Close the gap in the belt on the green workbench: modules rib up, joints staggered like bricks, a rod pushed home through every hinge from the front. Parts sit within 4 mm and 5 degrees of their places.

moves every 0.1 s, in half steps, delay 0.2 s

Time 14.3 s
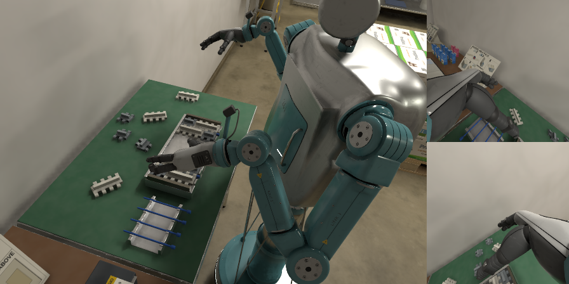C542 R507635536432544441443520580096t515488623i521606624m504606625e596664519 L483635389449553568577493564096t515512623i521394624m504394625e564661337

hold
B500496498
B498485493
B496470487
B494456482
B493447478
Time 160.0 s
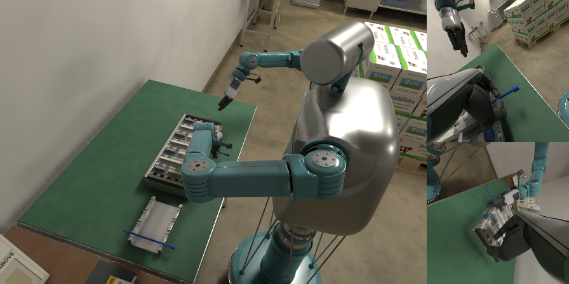C542 R522695526460591512471500404011t516529624i515565626m506544574e614653564 L521718474513599498481500402001t517466606i519446607m507455563e503652382

L553500484502510517500t499510501i498486501m500502507
L561502482504512520500t500507501m500501509
L561502482503510519500t500502500
L547502486503508514500m499499504e501504502
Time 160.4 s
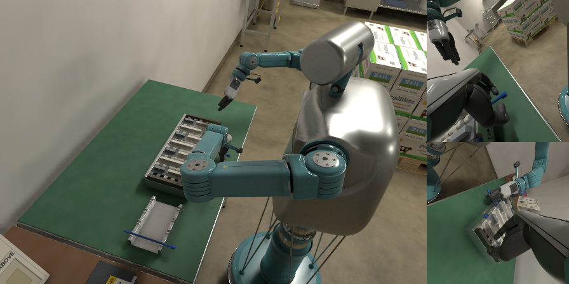C542 R522695526459591512471500404011t516529624i515565626m506544574e614653564 L528718471504600499476500403014t517475607i518434608m507457568e502651381

L530500492502506508500i500499500m499500503
L514500497500504504500
Lm500500501
L500500500500500500500
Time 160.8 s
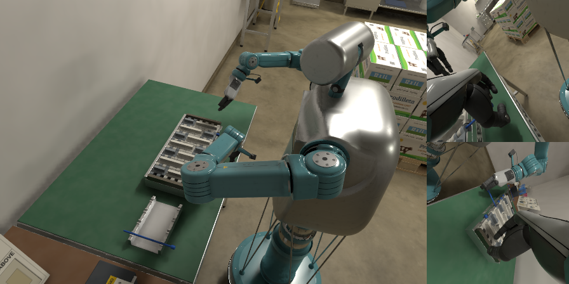C542 R522695526460591512471500404011t516529624i515565626m506544574e614653564 L537718469494600502471500404017t517476607i517431608m506457574e502652381

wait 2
L500500504501500502500t500497500i500503500
L498500508502500503500t500495500i500505500
L495500516501500506500
L491498521502498508500i500504500
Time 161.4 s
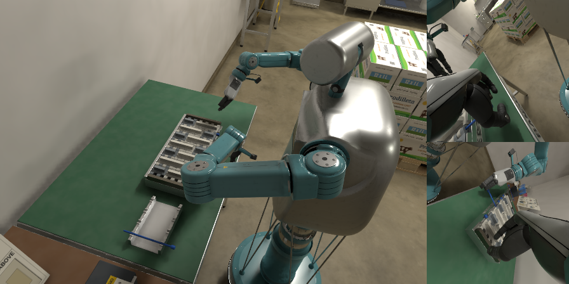C542 R522695526459591512471500404011t516529624i515565626m506544574e614653564 L537718469494600502470500404016t517475607i517431608m506457574e503652381

L486498519502498508500i500502500
L479500516503500510500t500503499i500501499
L468500513505500513500t500500499i500504499m500500499
L459498513505500518500t500501500i500501500m500500501
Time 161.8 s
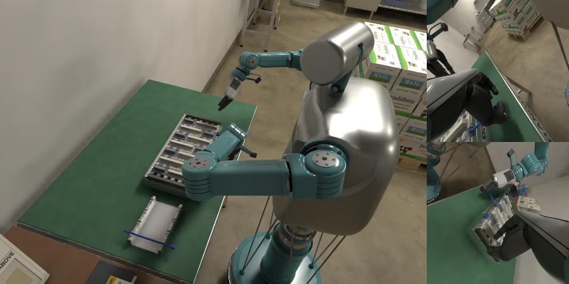C542 R522695526460591512471500404011t516529624i515565626m506544574e614653564 L535718473489599503471500404009t517470607i517436608m506457574e503653384

L455498514504500520500t500498499i500503499m500500499
L451498515505500522500t501499500i500499500m500500501
L453498514507500521500t500499500
L459498513507500517500
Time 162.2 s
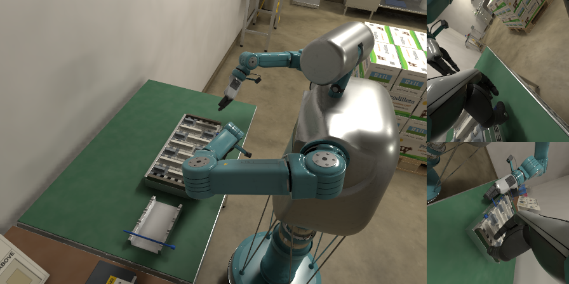C542 R522695526459591512471500404011t516529624i515565626m506544574e614653564 L527717476477597506471499404009t517471606i518437608m506457574e503652385

L467500511504500511500
L476500506501500506500
L484500504
L492500502
